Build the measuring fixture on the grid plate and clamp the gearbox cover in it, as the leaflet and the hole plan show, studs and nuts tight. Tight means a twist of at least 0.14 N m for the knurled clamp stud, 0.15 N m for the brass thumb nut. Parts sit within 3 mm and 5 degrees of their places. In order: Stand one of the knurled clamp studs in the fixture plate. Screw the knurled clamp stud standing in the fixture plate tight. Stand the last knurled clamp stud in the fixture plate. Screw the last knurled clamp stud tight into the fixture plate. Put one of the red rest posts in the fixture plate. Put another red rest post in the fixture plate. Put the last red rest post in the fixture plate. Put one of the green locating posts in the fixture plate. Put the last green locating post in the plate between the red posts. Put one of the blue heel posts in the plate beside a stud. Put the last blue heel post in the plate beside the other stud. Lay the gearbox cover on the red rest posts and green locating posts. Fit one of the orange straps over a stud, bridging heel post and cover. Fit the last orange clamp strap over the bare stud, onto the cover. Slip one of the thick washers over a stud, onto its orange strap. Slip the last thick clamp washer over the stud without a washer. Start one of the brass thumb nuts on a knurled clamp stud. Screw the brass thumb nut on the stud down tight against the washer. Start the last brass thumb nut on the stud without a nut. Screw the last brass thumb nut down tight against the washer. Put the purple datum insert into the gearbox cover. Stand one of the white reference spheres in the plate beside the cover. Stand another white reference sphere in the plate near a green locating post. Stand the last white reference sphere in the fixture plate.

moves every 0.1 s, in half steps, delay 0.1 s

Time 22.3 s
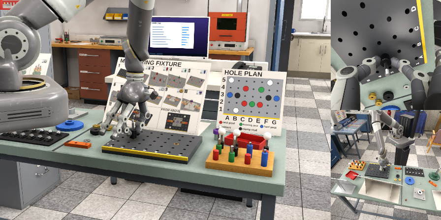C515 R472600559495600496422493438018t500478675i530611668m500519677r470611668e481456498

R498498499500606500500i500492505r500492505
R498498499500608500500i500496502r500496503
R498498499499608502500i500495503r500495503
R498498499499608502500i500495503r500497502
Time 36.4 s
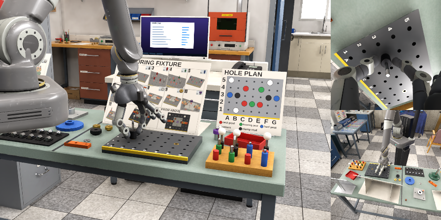C515 R471600560504600505557493582029t500473676i530624657m500525678r470624657e448443517

R500500500500388500500
R501500498499390502500
R503500499501390503500
R502502501502392501500
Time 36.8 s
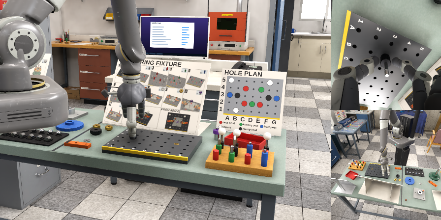C515 R471600559499600506474493596029t500473676i530624657m500525678r470624657e461445509

R500502500500394500500
R498500499499394502500
R501500498499394502500
R503500499500394500500
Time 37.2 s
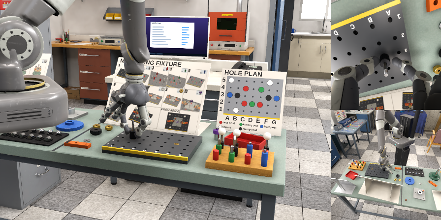C515 R471600559494600503412493546029t500473676i530624657m500525678r470624657e471449502

R501500503500394500500
R499500502500394500500
R498502499500394500500
R500500500500394500500
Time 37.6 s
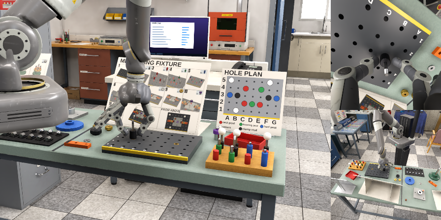C515 R471600559494600498406493467029t500473676i530624657m500525678r470624657e478454499

R500500500500394500500
R498500499500418500500
R498500499500462500500
hold
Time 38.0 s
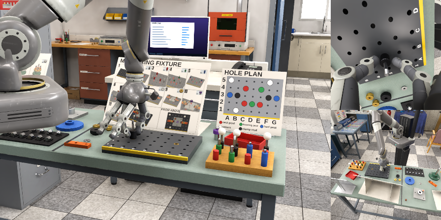C515 R472600559496600495440493420029t500473676i530624657m500525678r470624657e481457499

hold
Rt500504500m500495500
Rm500494500
Rt500504500
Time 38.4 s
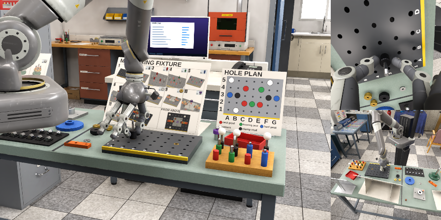C515 R472600559496600495440493420024t500474676i530624657m500522678r470624657e481457499

Rt500499500m500494500
R500500500500504500500t500503499m500494498
R500500500500526500500t500511496i500495504m500482493r500495505
R500500500500552500500t500520493i500493506m500473487r500493506
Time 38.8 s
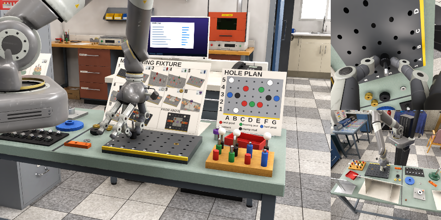C515 R472600559495600495433493426020t500475676i530624658m500519678r470624657e480456499

R499500502500578500500t500521492i500492506m500470485r500493506
R500500500500598500500t500521492i500492506m500469485r500492506
R500500500500606500500i500492506r500492506
R498498499500608500500i500492505r500492506
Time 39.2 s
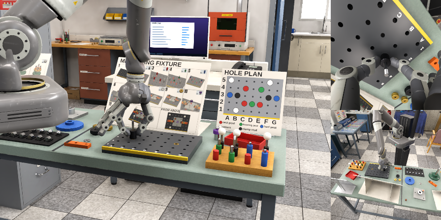C515 R471601559494600499401493486018t500477675i530614665m500518678r470614665e477453500

R498498499500608500500i500492505r500492505
R498498499500606500500i500492505r500492505
R499500497502606501500i500492504r500493504
R499500497502608501500i500492504r500492504
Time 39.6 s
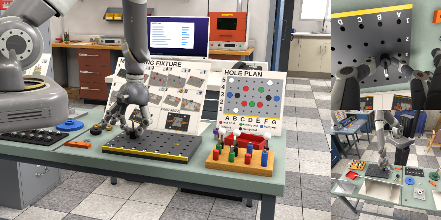C515 R471601559495600505423493563018t500477675i530604671m500518678r470605671e469448504

R498498499499610502500i500493504
R498500499499610502500r500494503
R498500499500612500500i500496503r500494503
R497500498500612500500
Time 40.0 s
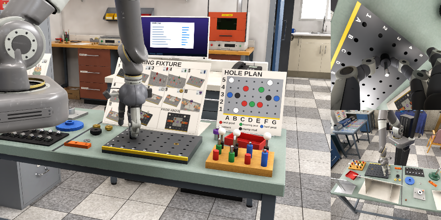C515 R471601560500600507497493600018t500477675i530598675m500518678r470598675e459445510

R497500498500612500500
R497498498498614499500
R496498499498612499500
R497498501500612500500
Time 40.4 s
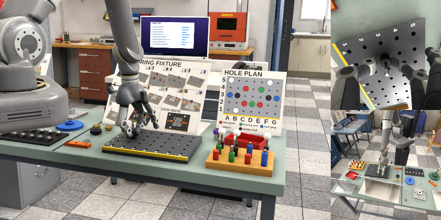C515 R471601560505600505574493567018t500477675i530596676m500518678r470595677e446443519

R497498501500612500500
R497500501500612500500
R497498501500612500500
R497498501500612500500
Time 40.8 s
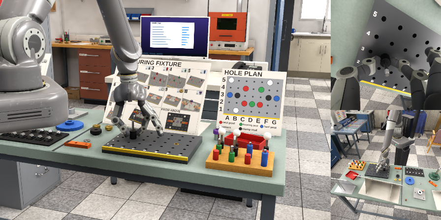C515 R472601560507600499599493486018t500477675i530596676m500518678r470595677e435445526

R497500501498612499500
R497500501498614499500
R497500501500614500500
R497500501500612500500
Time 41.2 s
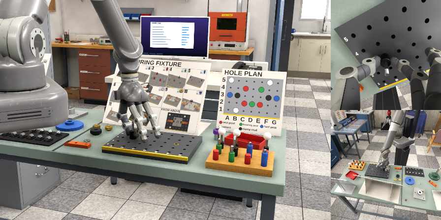C515 R472601559504600494553493415018t500477675i530596676m500518678r470595677e425449534

R497500501500612500500e470520526
R497500501500612500500
R497500501500600500500
R497498501500580500500
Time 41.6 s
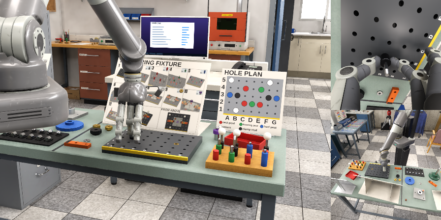C515 R472601559498600493473493404018t500477675i530596676m500518678r470595677e418453539

R500498500500562500500
R500498500500546500500
R500500500500538500500
R500500500500536500500
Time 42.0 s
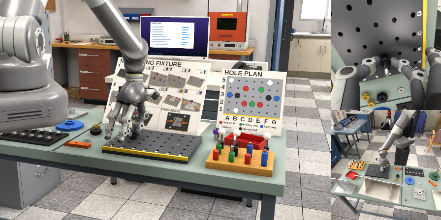C515 R472601559496600494438493422018t500477675i530596676m500518678r470595677e415456541

R500500500500536500500
R500500500500536500500
R500500500500530500500
R500500500500520500500
